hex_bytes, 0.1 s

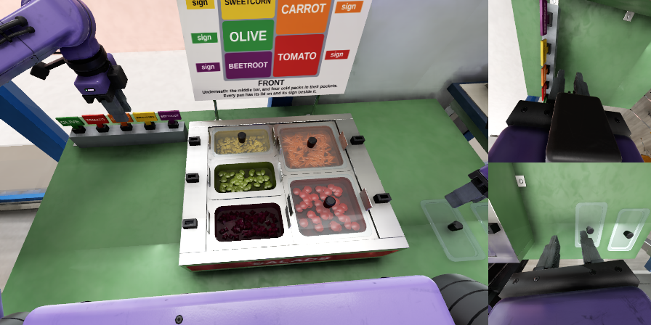R 462 440 189, -1 100 0, 97 1 24, 41. L -291 393 388, 0 100 1, 7 1 -100, 21. Base. Head -4 58. Camera 1365, 0 85 53, 100 0 0

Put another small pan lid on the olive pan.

79D8B0899802801882919800800800800800800C65800800800800800
